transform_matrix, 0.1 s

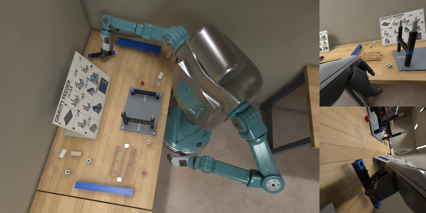R 340 -646 49, 46 -20 -87, 39 92 0, 16, tips 15 32 124, 21 62 126, 4 63 125. L 343 169 105, -13 -47 -87, -96 30 -1, 22, tips 15 -21 124, 16 -73 125, 6 -43 74. Base. Camera 553 238 1282, -24 -27 -93, -82 57 5
right matrix: -0.797 0.392 0.460 0.340 0.339 0.920 -0.197 -0.646 -0.501 -0.001 -0.866 0.049; gripper: 0.016; thumb: 0.015 0.032 0.124; index: 0.021 0.062 0.126; middle: 0.004 0.063 0.125
left matrix: -0.264 -0.955 -0.135 0.343 -0.830 0.296 -0.473 0.169 0.492 -0.013 -0.870 0.105; gripper: 0.022; thumb: 0.015 -0.021 0.124; index: 0.016 -0.073 0.125; middle: 0.006 -0.043 0.074
base: 0.000 0.000 0.000

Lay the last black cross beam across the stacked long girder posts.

right matrix: -0.796 0.392 0.461 0.339 0.339 0.920 -0.196 -0.645 -0.501 0.000 -0.865 0.052; gripper: 0.001; thumb: 0.016 0.042 0.122; index: 0.020 0.055 0.123; middle: 0.004 0.060 0.124
left matrix: -0.263 -0.955 -0.135 0.343 -0.830 0.296 -0.473 0.169 0.492 -0.013 -0.870 0.105; thumb: 0.015 -0.022 0.124; index: 0.015 -0.072 0.125; middle: 0.006 -0.044 0.074
